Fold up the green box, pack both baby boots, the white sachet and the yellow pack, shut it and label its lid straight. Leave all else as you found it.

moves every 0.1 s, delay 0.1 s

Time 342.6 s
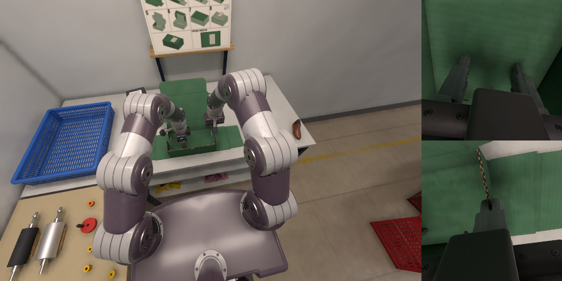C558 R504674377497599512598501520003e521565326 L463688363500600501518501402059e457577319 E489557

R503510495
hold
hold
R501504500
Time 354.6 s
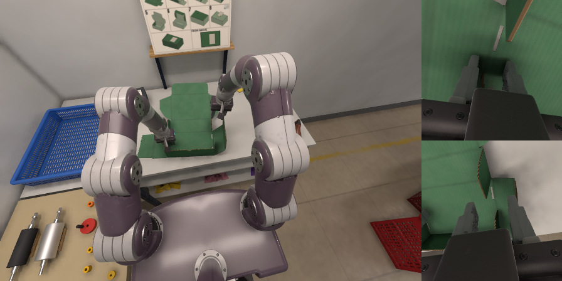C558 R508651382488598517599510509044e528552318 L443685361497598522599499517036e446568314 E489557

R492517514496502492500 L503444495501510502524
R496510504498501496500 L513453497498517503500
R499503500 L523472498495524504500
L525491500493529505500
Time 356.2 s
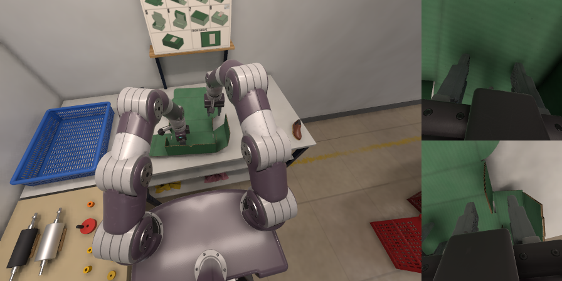C558 R505657390501599511600499506044e522563327 L463684361500600501518501402060e457572316 E489557

L501511499500506501500
L500511499
L500510499
hold
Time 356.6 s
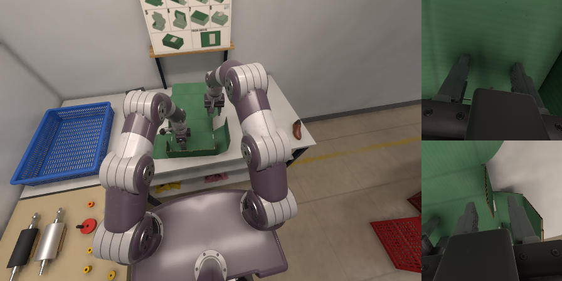C558 R505657390501599511600499506044e522563327 L463688361499600501507501400059e458576318 E489557

L500510498499500500500
hold
hold
hold
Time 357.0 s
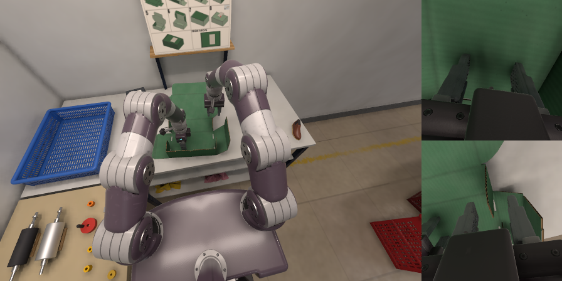C558 R505657390501599511600499506044e522563329 L463688362500600501507501400059e458576319 E489557

hold
R500500501
R501500502
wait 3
R499508499500499500493
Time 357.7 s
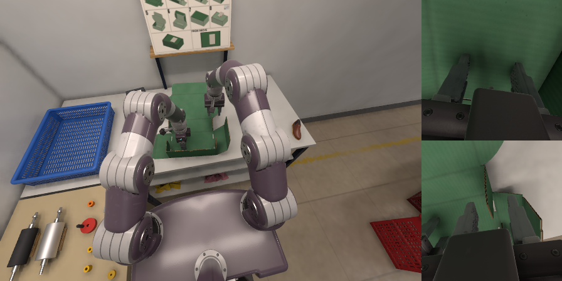C558 R505657391501599511600499506044e522564329 L463688362500600501507501400059e458576319 E489557

R499517499500498500500
R499522499500498500493
R499522499500499500493
R499520500
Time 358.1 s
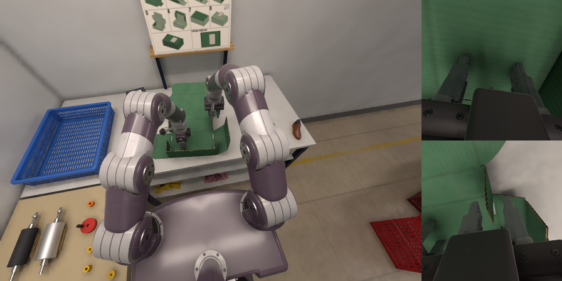C558 R505663390500599511600499508033e521566330 L463688362500600501507501400059e458576319 E489557

R500514500
R500508500
hold
hold
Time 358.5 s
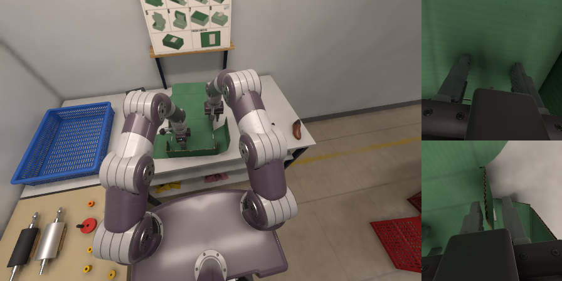C558 R505670390500599510600499508030e521570332 L463688362500600501507501400059e458576319 E489557

R500499500500500500492
hold
hold
hold
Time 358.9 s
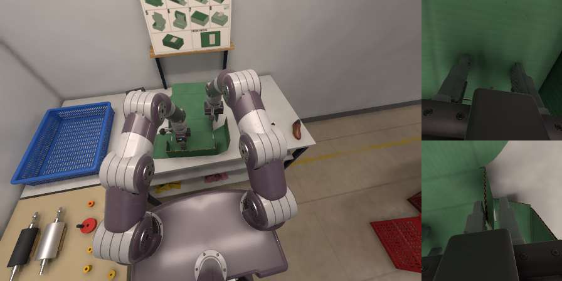C558 R505670390500599511600499508022e521570332 L463688362500600501507501400059e458576319 E489557

R500500500500500500493
hold
R500500501500500500494
hold
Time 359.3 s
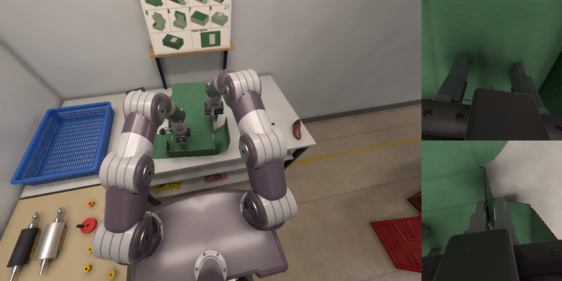C558 R505670390500599511600499508007e521570332 L463688362500600501507501400059e458576319 E489557

R500500500500500500497
hold
R501499499500500500497
R503498494
